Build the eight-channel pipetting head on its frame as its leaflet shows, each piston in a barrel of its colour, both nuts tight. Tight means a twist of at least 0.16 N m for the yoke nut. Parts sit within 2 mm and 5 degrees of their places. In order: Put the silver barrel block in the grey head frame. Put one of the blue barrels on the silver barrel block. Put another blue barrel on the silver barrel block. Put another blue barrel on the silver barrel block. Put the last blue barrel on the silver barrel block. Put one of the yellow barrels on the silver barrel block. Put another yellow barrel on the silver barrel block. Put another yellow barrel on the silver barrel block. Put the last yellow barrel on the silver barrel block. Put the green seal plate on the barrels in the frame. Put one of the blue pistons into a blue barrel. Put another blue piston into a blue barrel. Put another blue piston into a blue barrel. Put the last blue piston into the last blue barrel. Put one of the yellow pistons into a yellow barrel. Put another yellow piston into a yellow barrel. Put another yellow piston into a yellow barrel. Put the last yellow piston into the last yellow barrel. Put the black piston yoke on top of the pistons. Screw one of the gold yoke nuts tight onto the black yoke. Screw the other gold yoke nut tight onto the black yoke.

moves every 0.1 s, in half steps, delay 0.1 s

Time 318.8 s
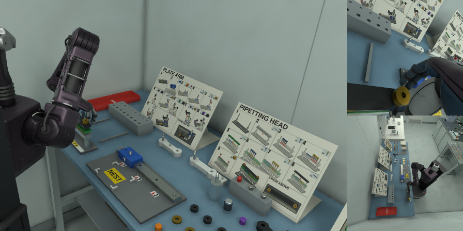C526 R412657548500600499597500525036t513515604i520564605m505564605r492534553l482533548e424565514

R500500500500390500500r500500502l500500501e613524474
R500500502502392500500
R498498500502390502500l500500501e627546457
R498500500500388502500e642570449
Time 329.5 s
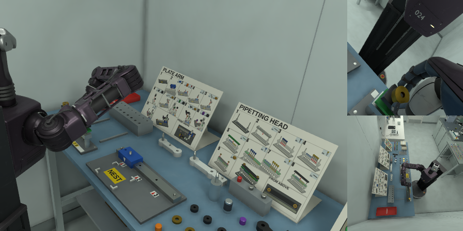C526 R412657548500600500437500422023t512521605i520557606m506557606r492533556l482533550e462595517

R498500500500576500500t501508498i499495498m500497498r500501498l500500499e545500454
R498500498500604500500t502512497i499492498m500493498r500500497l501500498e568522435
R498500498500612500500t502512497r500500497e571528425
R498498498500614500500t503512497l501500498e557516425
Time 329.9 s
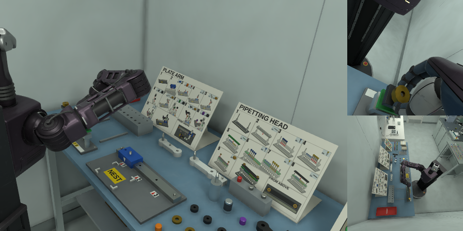C526 R412657548501600500404501473020t511524604i520556605m506556604r492534553l482533548e472597506

R498498498500614500500i499493498r500500498l500500498
R496498497500610502500t504511497r500500498e511446437
R494500499502606502500r500500498l500500498
R494498499502590500500
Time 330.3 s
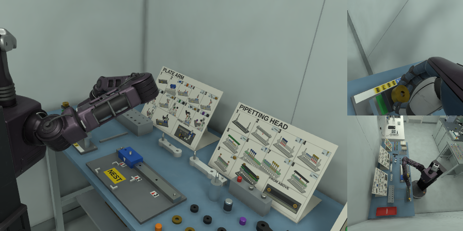C526 R412657548501600500409501541019t511524604i521556605m506555604r492533551l482533546e476593496

R496498497500566500500t504512497m499496499r500500498l500501498e435400485
R496498497500550500500e457442492
R496498497500546500500e487482494
R496500497500544500500t505513497r500501498l500501498e514516500
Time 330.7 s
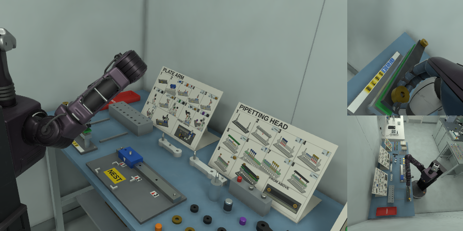C526 R412657548500600500436501577020t511523604i520556605m505555605r492533549l482534544e466575492

R496500497500562500500e535550511
R496500499500588500500e534566533
R496498501502606500500
R494498501502612498500m500496498r500501499
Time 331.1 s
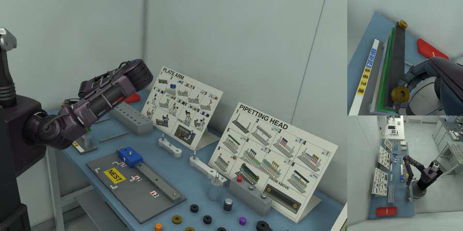C526 R413657548499600499490501599019t512524604i521556605m505555605r492534548l482535543e470583498

R494498501502614498500e408458576
R494498501500614498500e372428561
R496498501500614498500e348416543
R495498503501614496500e356436534
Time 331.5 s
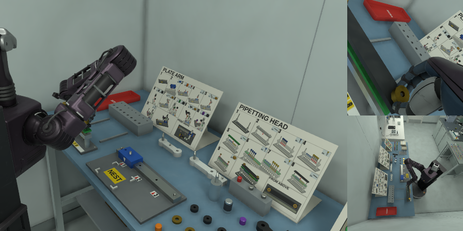C526 R412657547499600499555501584019t512523604i520556605m505555604r492535547l482535543e455576508

R495498503500614498500e388470533
R497498504500614498500e403486527
R498498502500614498500e408490519
R497498504500614498500
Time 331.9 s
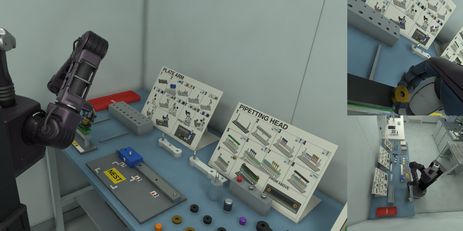C526 R412657547499600499598501520019t511523604i520556605m505555604r492535547l482535543e431567514

R497498504500614498500
R500500502498612500500e480522527
R500500502500588500500e477512517
R500498502500544500500
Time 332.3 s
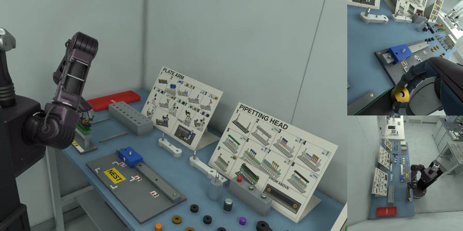C526 R412657548499600500584500446019t512523604i521556605m505555604r492535547l482535543e422570520

hold
Rt506513496i498493498r499501500
hold
Rt504509498i499495499m500497499r500501500
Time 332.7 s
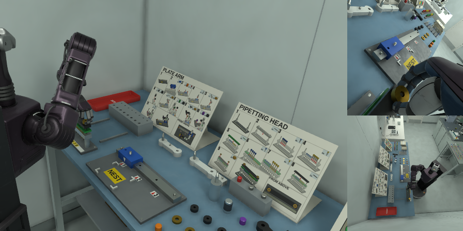C526 R412657548499600500578501437019t512523604i520556605m505555604r492536547l482535543e421570520

R500500502500496498500t501503500i500498500m500499500r501500500
R500500502500482498500t499499500i501501500m500501500r501499500e506502501
R500500502500446500500t499497500i501503500m500504500r500499500e521500497
R500500502500410500500t500494500i500505500m500506500
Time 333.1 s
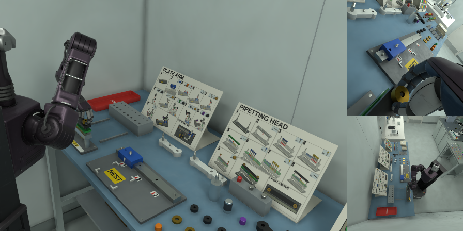C526 R412657548500600500583500444022t512522605i520558605m504556604r492535547l482535543e421570520

R498500500500394500500t500492500i500507500m500508501r500499503l501498502e506474471
R496498497500390500500t501494500i499504500m501506501r500499503l500498504
R496498497500388500500t501497500m501503501r500499506e537480467
R500500498500388500500e564492473
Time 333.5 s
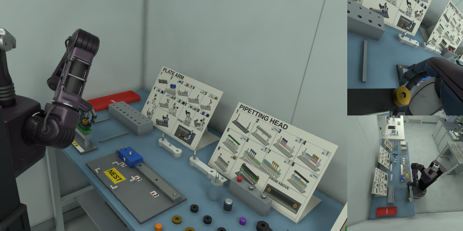C526 R412657548500600499597500524036t512515605i520564605m505564605r492534550l482533546e427565514

R500500500500390500500l500501503e590508474
R500500500502390500500r499500503
R498500502502390500500r500500502e618534462
R496500499500390500500r500500502l500500501e641564457
